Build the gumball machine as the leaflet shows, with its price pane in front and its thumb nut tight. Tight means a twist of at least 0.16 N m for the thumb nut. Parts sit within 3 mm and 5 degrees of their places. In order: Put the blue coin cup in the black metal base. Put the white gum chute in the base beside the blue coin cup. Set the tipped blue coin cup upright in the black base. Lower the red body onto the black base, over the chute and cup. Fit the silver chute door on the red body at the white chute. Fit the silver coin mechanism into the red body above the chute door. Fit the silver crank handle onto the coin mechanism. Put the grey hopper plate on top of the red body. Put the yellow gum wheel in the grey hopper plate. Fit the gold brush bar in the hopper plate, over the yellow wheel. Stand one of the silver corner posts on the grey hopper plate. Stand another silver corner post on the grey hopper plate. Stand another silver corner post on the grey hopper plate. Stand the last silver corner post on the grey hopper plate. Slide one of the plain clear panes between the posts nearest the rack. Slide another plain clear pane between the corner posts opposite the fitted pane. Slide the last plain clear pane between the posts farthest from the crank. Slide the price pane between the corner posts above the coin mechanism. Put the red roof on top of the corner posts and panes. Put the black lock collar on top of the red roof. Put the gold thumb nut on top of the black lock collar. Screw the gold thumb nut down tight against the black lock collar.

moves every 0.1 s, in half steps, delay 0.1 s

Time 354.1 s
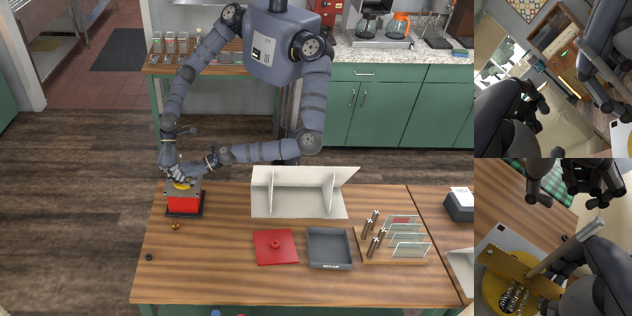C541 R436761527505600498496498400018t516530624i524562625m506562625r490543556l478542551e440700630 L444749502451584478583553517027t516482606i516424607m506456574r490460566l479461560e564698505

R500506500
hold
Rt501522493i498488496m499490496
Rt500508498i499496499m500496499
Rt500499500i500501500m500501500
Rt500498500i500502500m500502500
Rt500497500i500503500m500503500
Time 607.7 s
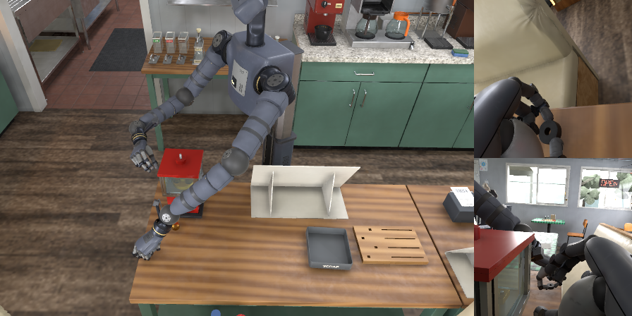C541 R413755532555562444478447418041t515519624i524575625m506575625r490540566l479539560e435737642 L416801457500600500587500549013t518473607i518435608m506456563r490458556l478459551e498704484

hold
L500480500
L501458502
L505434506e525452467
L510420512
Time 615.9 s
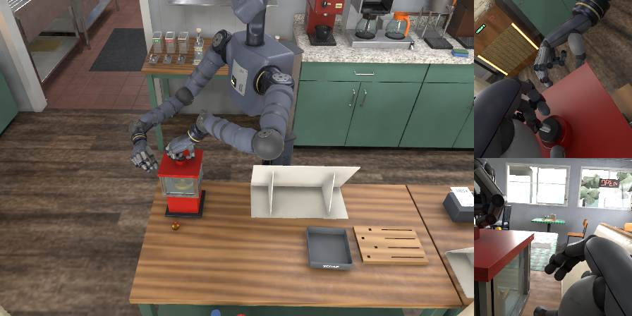C541 R413755532555562444478447418041t515519624i524575625m506575625r490540566l479539560e435736642 L444737527496600501600504500026t516481606i516425608m506455578r490459566l478461560e524669468

L492434486499510493500m500501498
L488444469499520493500m500501497
L492474448499528496500
L495494430500532500500
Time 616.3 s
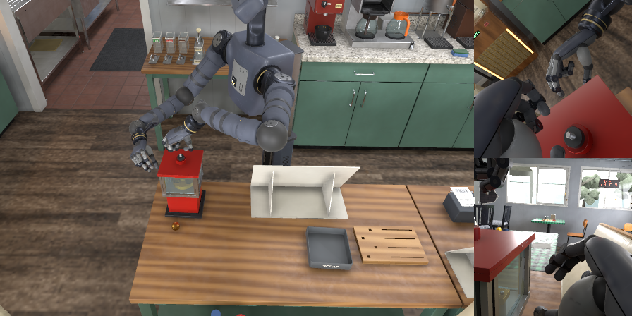C541 R413755532555562444478447418041t515519624i524575625m506575625r490540566l479539560e435736643 L443725522500600500599500488025t516481606i516425608m506456575r490459566l478461560e529663468

L495500420501532502500
L494502415500534500500
L494502413500534500500
L495502417500534500500
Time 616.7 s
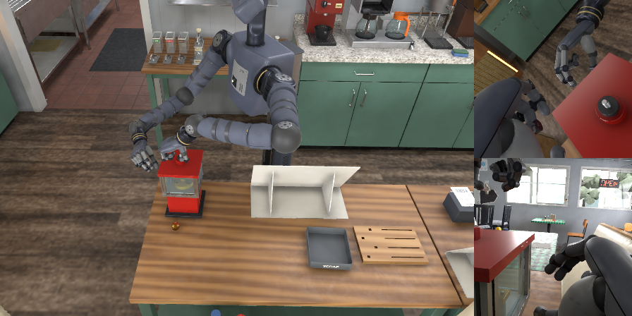C541 R413755532555562444478447418041t515519624i524575625m506575625r490540566l479539560e435736642 L441725504501600501593500464025t516481606i516425608m506456575r490459566l478461560e537665467

L495504430498534501500
L493518444498532501500
L492542455500530500500e474514500
L488566466500524500500
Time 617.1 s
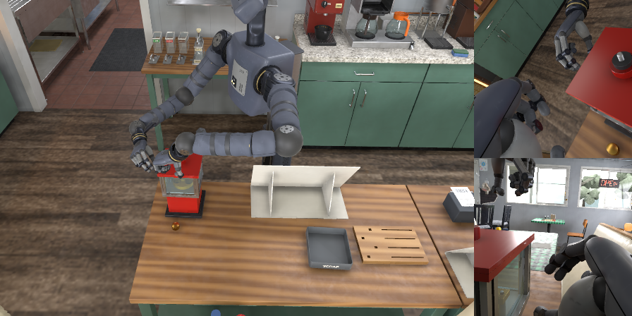C541 R413755532555562444478447418041t515519624i524575625m506575625r490540566l479539560e435736642 L440728489500600501582500443025t516481606i516425608m506456575r490459566l478461560e535669467

L487586474498518501500
L492598483497514500500
L496598488499510498500
L499584493500508500500e474534506
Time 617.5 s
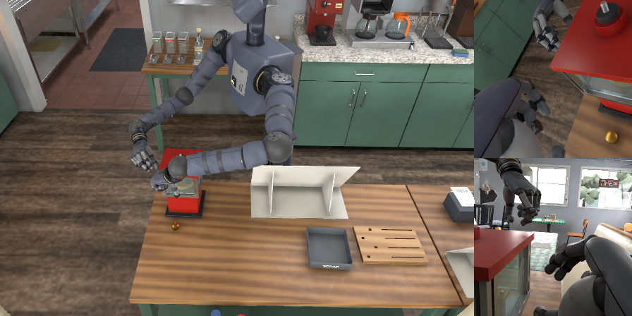C541 R413755532555562444478447418041t515519624i524575625m506575625r490540566l479539560e435736642 L438748484501600500574500432025t516481606i516425608m506456575r490459566l478461560e527678468

L500564500500506503500
L500540503498504501500
hold
hold
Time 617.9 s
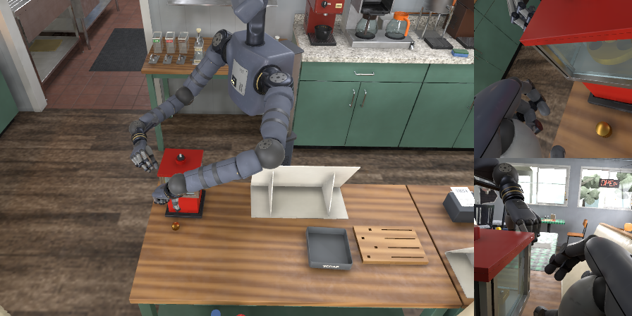C541 R413755532555562444478447418041t515519624i524575625m506575625r490540566l479539560e435736642 L437760484501600500571500429025t516481606i516425608m506456575r490459566l478461560e525682468

hold
hold
hold
Lt501501504i500497506m500500504
Lt501508512i501487514m499495522
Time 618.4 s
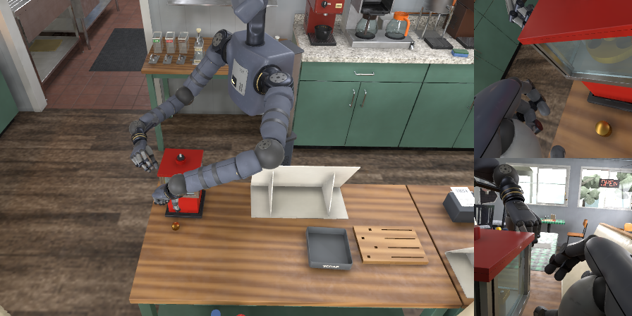C541 R413755532555562444478447418041t515519624i524575625m506575625r490540566l479539560e435736642 L437760484500600500571500429026t516481607i516425609m506457575r490459566l478461560e525682468

Lt502519517i503476516m499472543
Lt499527513i505474510m499448544
Lt500523506i505486504m500448528
Lt498513500i505496501m502462509
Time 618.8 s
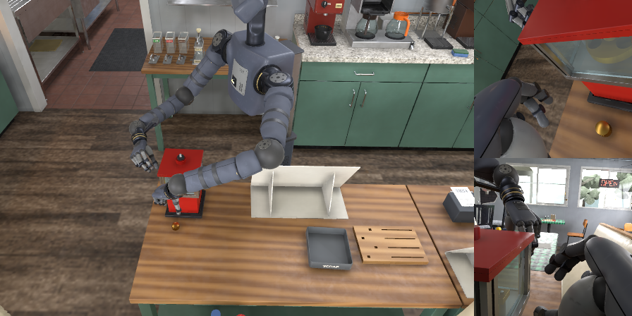C541 R413755532555562444478447418041t515519624i524575625m506575625r490540566l479539560e435736642 L437760484501600500571500429089t517507624i520396625m505412625r490459566l478461560e525682468

Lt498505499i503498500m501482501
hold
L501504502t499496501i501503500m500504499
L501516507t500488501i500513500m500511499
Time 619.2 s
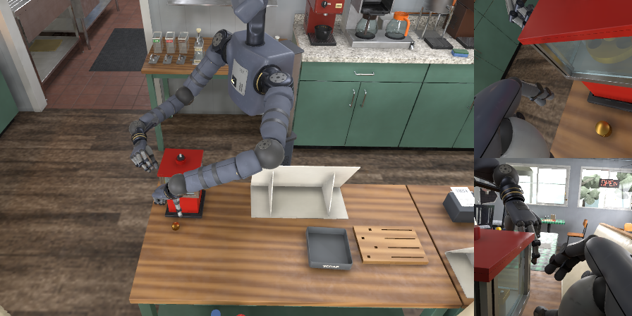C541 R413755532555562444478447418041t515519624i524575625m506575625r490540566l479539560e435736642 L438760484501600500571500429096t515511623i523396625m506396626r490459566l478461560e525682468

L498530514t500489501i500515501m500511500
L498550520t500488500i500512500m500512500
L499566524t499489500i500513500m500512500
L499572524t500488500i500512500m500512500e479532509
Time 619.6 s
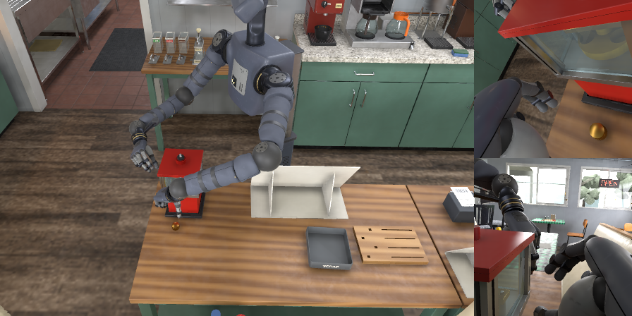C541 R413755532555562444478447418041t515519624i524575625m506575625r490540566l479539560e435736642 L437771488501600500571500429069t515496624i523413625m506411625r490459566l478461560e522687470

L498574522t500488500i500505500m500511500
L496574521t500496500i500504500m500505500
L498574517t500497500m500504500
L498574514t500500499i500502500m500501500e478544520
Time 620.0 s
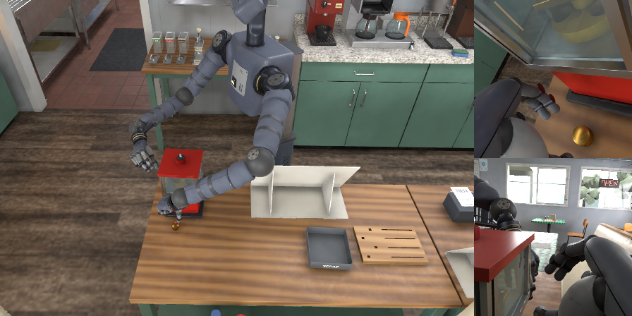C541 R413755532555562444478447418041t515519624i524575625m506575625r490540566l479539560e435736643 L437787492501600500571500429051t515487625i523421625m506421625r490459566l478461560e517696473

L499574511t500495500i500503500m500503500r500500498l501500499
L499560506t500499500i500501500m500501500r500501500l501500500
L503542503t500495500i500502500m500503500r500500499l500500499
L501520502t500501500i500499500m501499500r500500501l500500501
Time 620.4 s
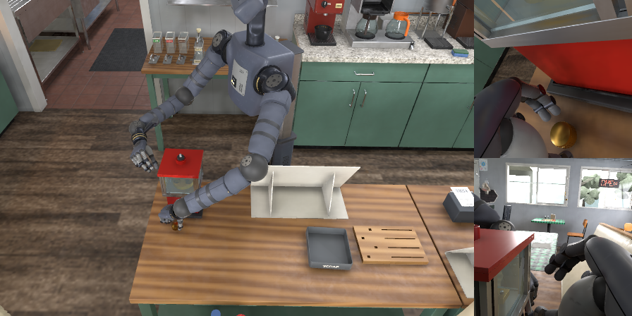C541 R413755532555562444478447418041t515519624i524575625m506575625r490540566l479539560e435736643 L437801494501600500571500429046t515484624i523423625m506423625r490460565l479461559e514705477

hold
Lt500502500m500498500
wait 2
L502500499
L504502499t500496500i500504500m500504500
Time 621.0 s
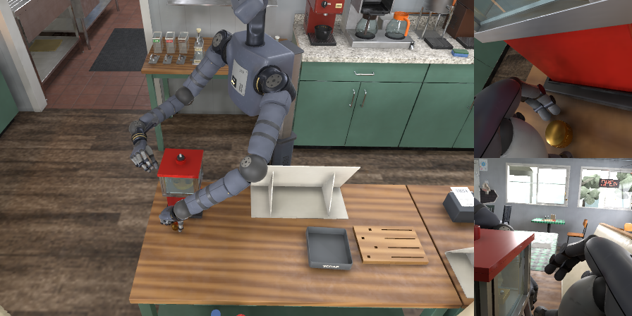C541 R413755532555562444478447418041t515519624i524575625m506575625r490540566l479539560e435736642 L437801494501600500571500429048t515485624i523422625m506422625r490460566l479461560e514705478

Lt500495500i500505500m500505500
Lt500495500i500505500m500505500
Lt500496500i500505500m500505500
Lt500496500i500505500m500505500
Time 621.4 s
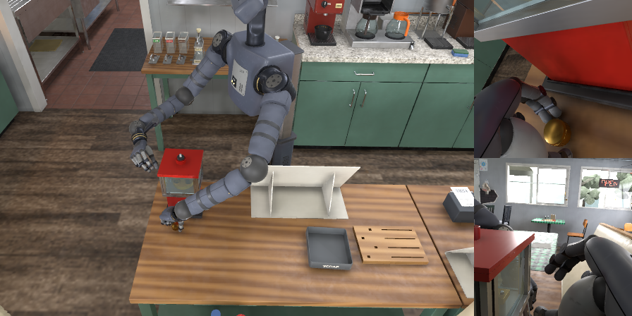C541 R413755532555562444478447418041t515519624i524575625m506575625r490540566l479539560e435736642 L437802494501600500571500429038t515480624i523427625m506427625r490460566l479461560e514706478

Lt500496500i500505500m500505500
Lt500496500i500505500m500505500
Lt500496500i500505500m500505500
Lt500496500i500505500m500505500
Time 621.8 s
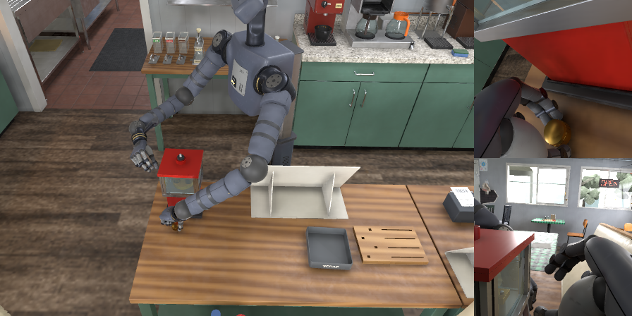C541 R413755532555562444478447418041t515519624i524575625m506575625r490540566l479539560e435736642 L437802494501600500571500429028t515476624i523433625m506432625r490460566l479461560e514706478

Lt499500500i500501500m500501500
Lt500491498i500504499m500504498r500500499l500500499
Lt501482495i499507497m500507496r500500497l500500497
Lt502476492i499511496m500510495l501500497
Lt502478493m500510496r500500497
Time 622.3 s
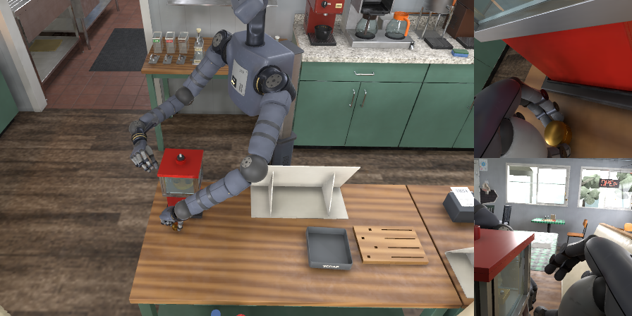C541 R413755532555562444478447418041t515519624i524575625m506575625r490540566l479539560e435736642 L437802494501600500571500429024t515474624i524436625m506434625r490460564l479461558e514706478

Lt502478493i498511497m500511496r500500497l501499497
hold
Lr500500497
L500496500r500499497l500500498
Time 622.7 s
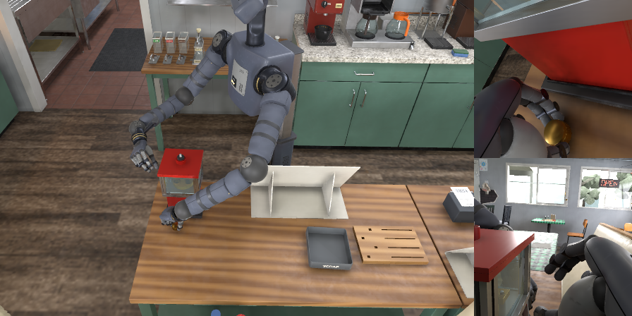C541 R413755532555562444478447418041t515519624i524575625m506575625r490540566l479539560e435736642 L437802494501600500571500429024t515473624i524436625m506434625r490460561l479460555e514706478

L502480499
L502460499r500499497l500500498e509468482
L501436494
L500418487
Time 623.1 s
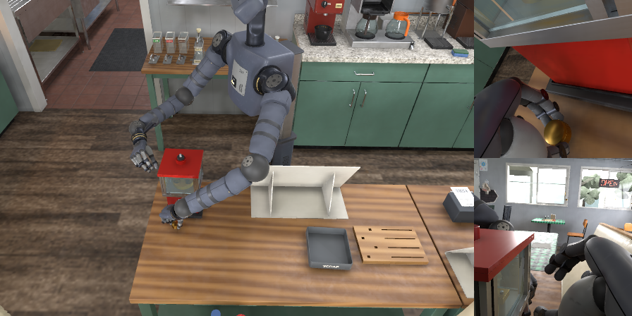C541 R413755532555562444478447418041t515519624i524575625m506575625r490540566l479539560e435737643 L437796494500600500571500429024t515473624i524436625m506434625r490459558l479460553e516699474

L501412482r500499499l500499499e521444478
L502416478
L500418474
L502420473502498499500r499499499l500499499
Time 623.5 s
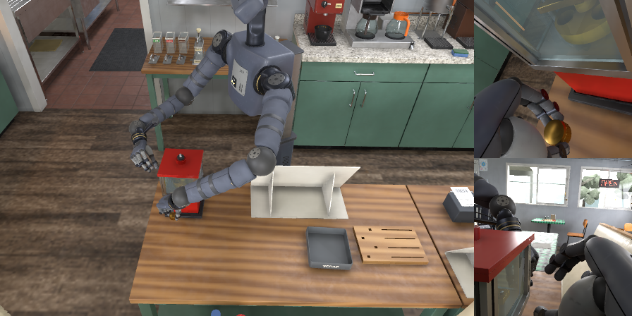C541 R413755532555562444478447418041t515519624i524575625m506575625r490540566l479539560e435736642 L437777489500600500571500430024t515473624i524436625m506434625r490458557l478459552e521689470

L500418477e520456489
L500416484500498500500
L501414494500494500500
L503414503500490500500
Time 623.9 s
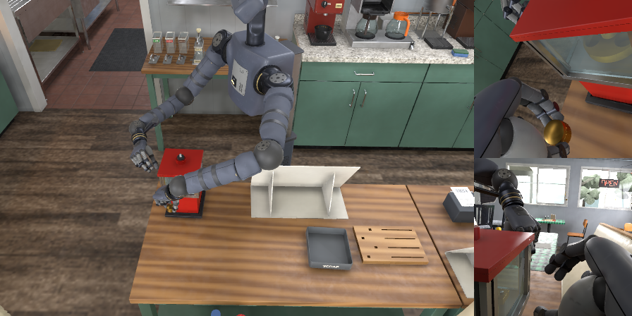C541 R413755532555562444478447418041t515519624i524575625m506575625r490540566l479539560e435736642 L437758485500600500572500431024t515473624i524436625m506434625r490457556l478458551e526680468

L505414509500488500500e526456494
Re498502501 L507418512500488500500
L511416517500488500500e529462497
Re497506503 L513416523502488499500
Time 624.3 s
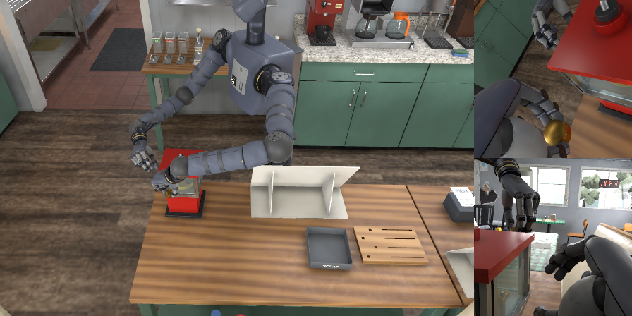C541 R413755532555562445478447418041t515519624i524575625m506575625r490540566l479539560e435736642 L439740487500600500578500438024t515473624i524436625m506434625r490457556l478458551e533671467

L510420528502484499500e526464500
Re498506501 L512438534500480497500
L508460532500474500500
L508490529500470500500
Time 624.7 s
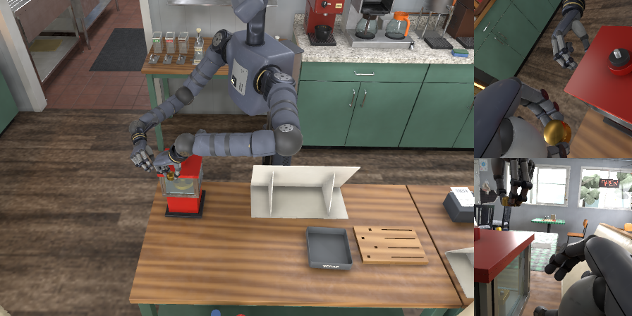C541 R413755532555562445478447418041t515519624i524575625m506575625r490540566l479539560e435736643 L441724493500600500586500449023t515473624i524436625m506434625r490457556l478458551e539666467

L505496529500468500500t503479493i498512496e510484502
L505498532500468500500
L506498533500468500500
L506498533502466499500
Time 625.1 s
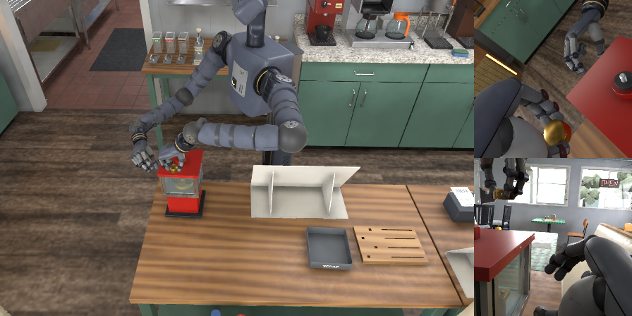C541 R413755532555562445478447418041t515519624i524575625m506575625r490540566l479539560e434737643 L443724500500600500596500471023t516473624i524436625m506434625r490457556l478458551e540663467

L506498536502466499500
L503498539500468500500
L502498537500468500500
L502500537500466500500
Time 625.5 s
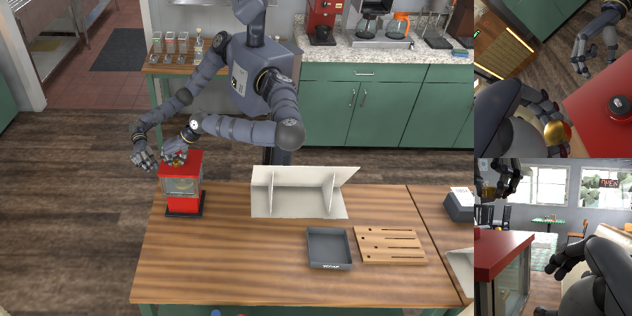C541 R413755532555562444478447418041t515519624i524575625m506575625r490540566l479539560e434737643 L444723508500600500600500496023t516473624i524436625m506434625r490457556l478458551e536662467

L502498537500466500500
L501498540500468500500
L501500540500468500500e445486508
L500502538500466500500
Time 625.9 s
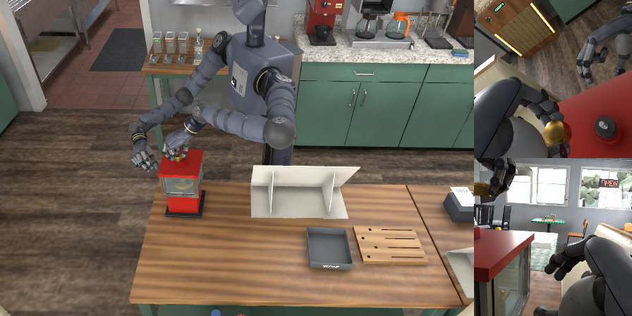C541 R413755532555562444478447418041t515519624i524575625m506575625r490540566l479539560e434737643 L444723516500600500598500521023t516473624i524436625m506434625r490457556l478458551e527660469

L498506540500466500500
L498512540500468500500
L499512534500474500500
L500512523500482500500
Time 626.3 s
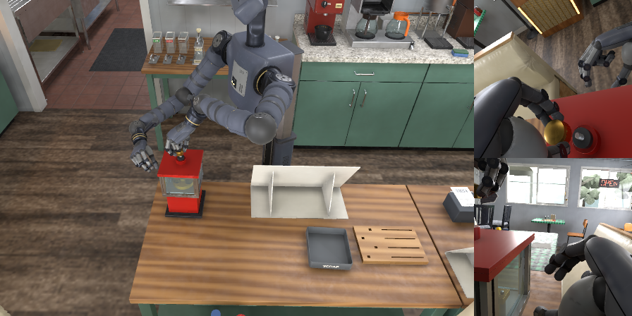C541 R413755532555562444478447418041t515519624i524575625m506575625r490540566l479539560e435737643 L444725525500600500590500544023t516473624i524436625m506434625r490457556l478458551e512659472

L502508512
hold
hold
hold
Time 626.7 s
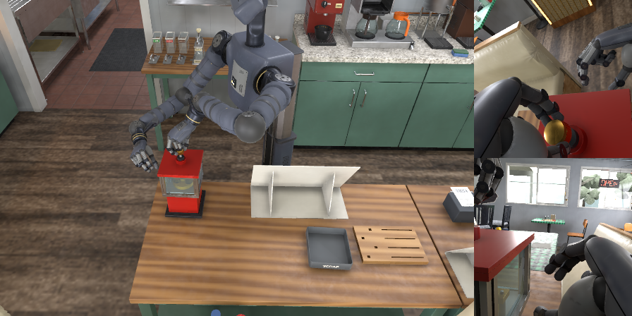C541 R413755532555562444478447418041t515519624i524575625m506575625r490540566l479539560e435737643 L444726527500600500587500549023t516473624i524436625m506434625r490457556l478458551e509660473

L500502500500498500500
L502504499
L502504499
L502504499
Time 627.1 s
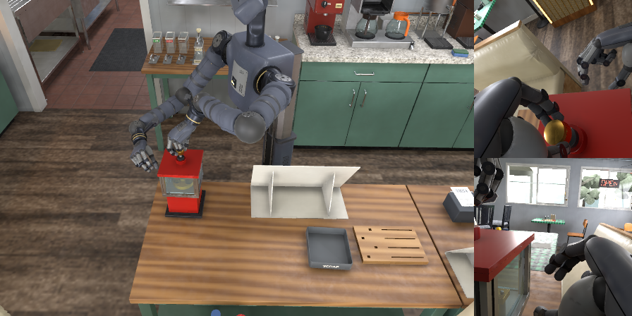C541 R413755532555562444478447418041t515519624i524575625m506575625r490540566l479539560e435737643 L444727527500600500586500550023t516473624i524436625m506434625r490457556l478458551e509660473

L500506500
Lt501479493
L500502500
hold
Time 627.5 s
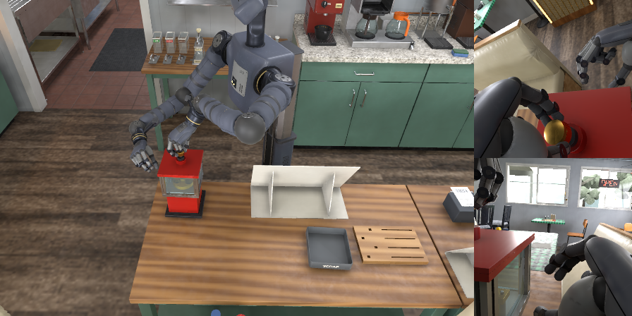C541 R413755532555562444478447418041t515519624i524575625m506575625r490540566l479539560e435737643 L444728527500600500587500550023t516473624i524436625m506434625r490457556l478458551e509661473

L501500502
hold
hold
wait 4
L503502500
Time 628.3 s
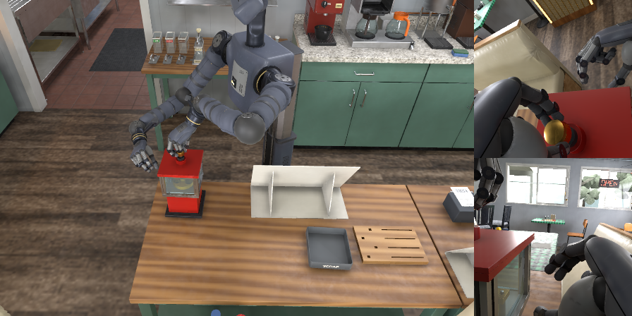C541 R413755532555562444478447418041t515519624i524575625m506575625r490540566l479539560e435737643 L444728527500600500587500550023t516473624i524436625m506434625r490457556l478458551e509661473

L503504500
L503506500
hold
L503502500
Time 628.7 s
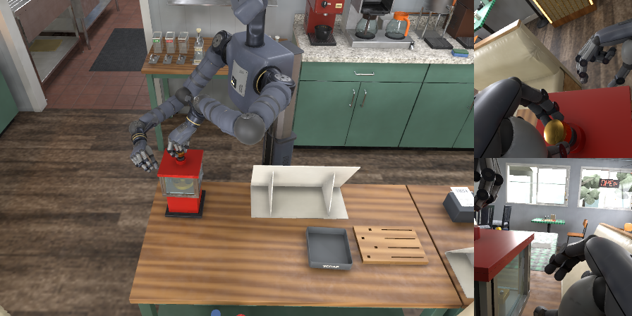C541 R413755532555562444478447418041t515519624i524575625m506575625r490540566l479539560e435737643 L444729527500600500587500550023t516473624i524436625m506434625r490457556l478458551e509661473

hold
hold
L503502500
L501504502
L500506500
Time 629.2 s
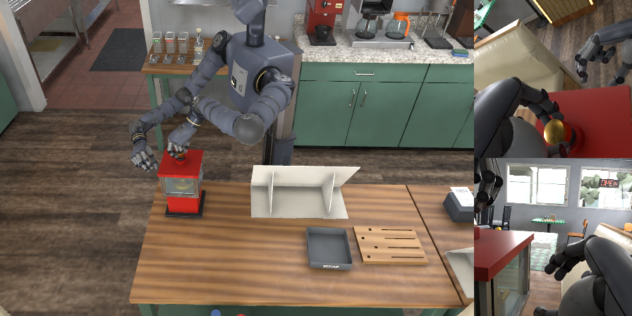C541 R413755532555562444478447418041t515519624i524575625m506575625r490540566l479539560e435737643 L444730527500600500587500550023t516473624i524435625m506434625r490457556l478458551e509662473

L502504499e498496501
L502504499
hold
hold
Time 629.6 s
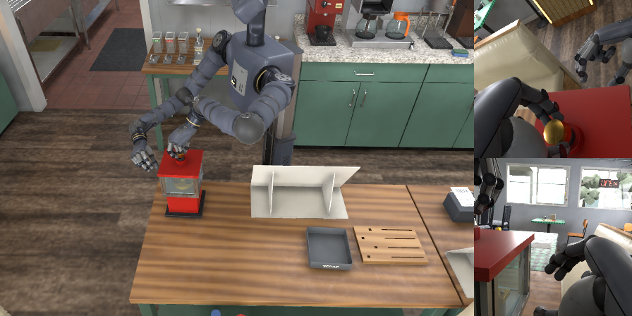C541 R413755532555562444478447418041t515519624i524575625m506575625r490540566l479539560e435736643 L444730527499600500587501550023t516473624i524436625m506434625r490457556l478458551e509661473

hold
L502504499502508499500
L503504500502518499500
L503502500500526500500
L503502500500534500500
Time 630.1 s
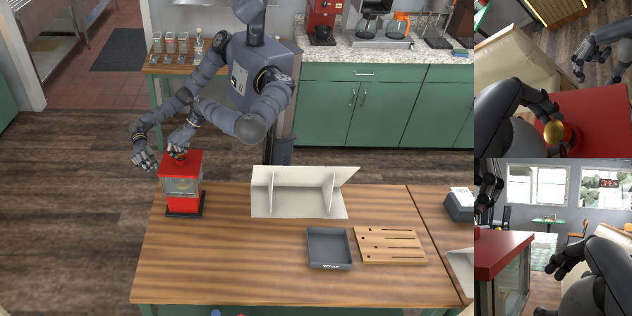C541 R413755532555562444478447418041t515519624i524575625m506575625r490540566l479539560e435737643 L444730527500600500591500542023t516473624i524436625m506434625r490457556l478458551e512661472

L503502500500538500500
L504502499500538500500
L503502497502538499500e532494492
Re500498500 L502502499500538497500
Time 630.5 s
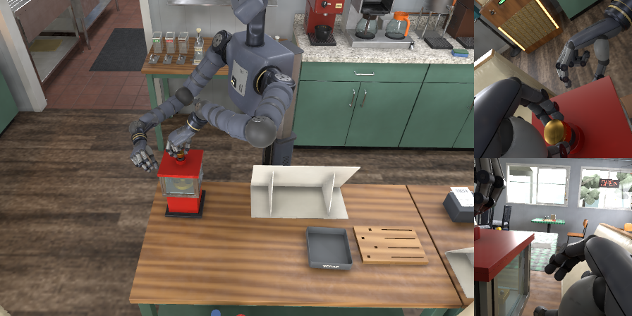C541 R413755532555562444478447418041t515519624i524575625m506575625r490540566l479539560e435735642 L444730527500600500599500516023t516473624i524435625m506434625r490457556l478458551e520661469

L503502500500538500500e526496497
L503502500500538500500
L502502499500538500500t500480494i498513496
L503502500500538500500
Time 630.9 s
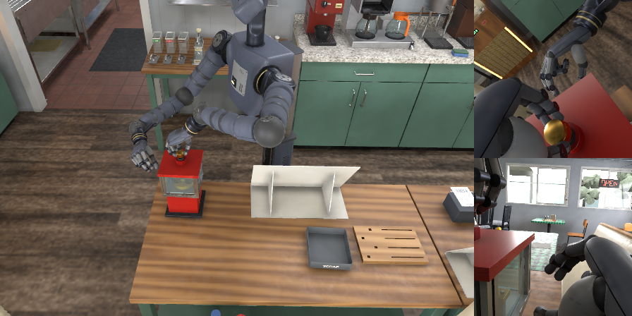C541 R413755532555562444478447418041t515519624i524575625m506575625r490540566l479539560e435736643 L444730527500600500599500487023t517473624i524436625m506434625r490457556l478458551e525660469

L503502500500538500500
L502502499502538499500
L502502499502538499500e503488500
L503502500500538500500
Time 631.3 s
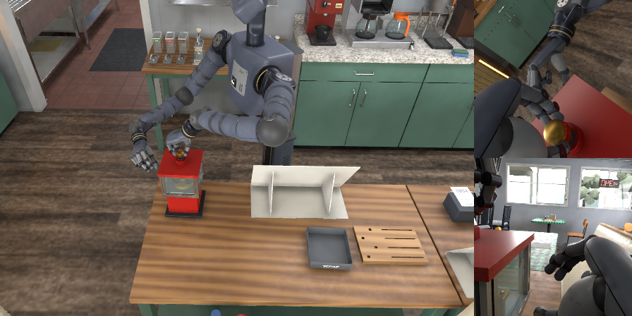C541 R413755532555562444478447418041t515519624i524575625m506575625r490540566l479539560e435736643 L444730527500600501591500460023t516473624i524436625m506434625r490457556l478458551e526658469

L503502500500538500500
L503502500500538500500
L503502500500538500500
L503502500500538500500
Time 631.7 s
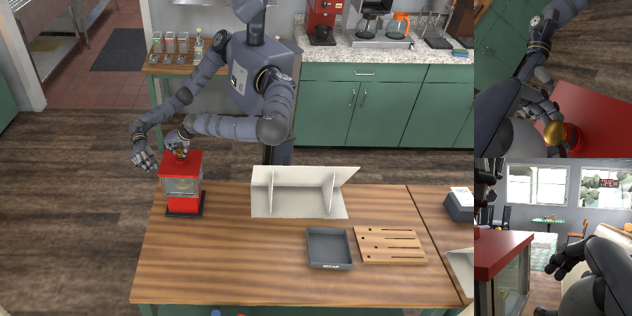C541 R413755532555562444478447418041t515519624i524575625m506575625r490540566l479539560e435736642 L444730527500600500576500435023t515473624i524436625m506434625r490457556l478458551e525659469

L503502500500538500500
L501502502500536500500
L501502502499528498500
L501502502499520498500
